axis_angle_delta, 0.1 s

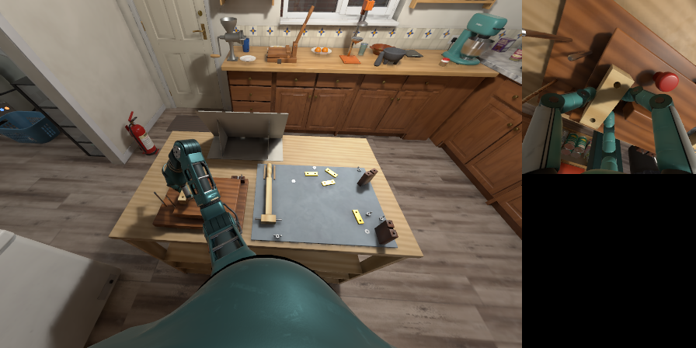R 480 332 93, 0 1 -100, 2 -100 -1, 39, tips 0 -31 152, 23 13 151, -22 13 151. Base. Head 4 51. Camera 106 6 695, 63 4 -78, 7 -100 0

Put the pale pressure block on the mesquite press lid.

position: 0.0 0.0 -0.4; rotation: 0.57 -0.81 0.13 0.1; gripper: 2.4; thumb: 0.0 1.1 -0.4; index: -0.1 -0.7 -0.2; middle: 0.1 -0.7 -0.2
base: 0.0 0.0 0.0
